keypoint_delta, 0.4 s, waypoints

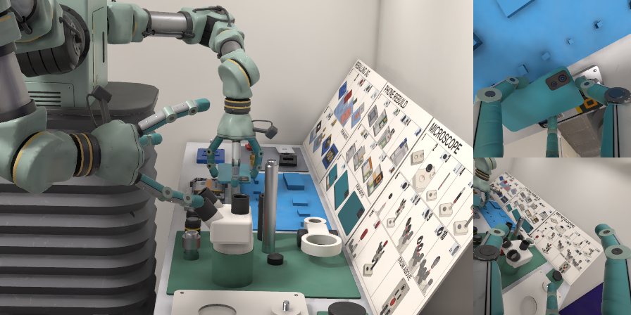R -72 284 1140, 80 7 59, 59 -3 -80, 142, tips 0 -82 147, 71 41 147, -71 41 147. L 10 495 1748, -1 100 0, 2 0 -100, 83, tips 0 49 146, 43 -25 146, -44 -25 147. Base. Camera 1313, 1 25 97, 100 -3 0

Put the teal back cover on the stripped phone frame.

R500500500500500500500500500 L448507466496501514498501484t500495500i488504499m512505499 B500500500
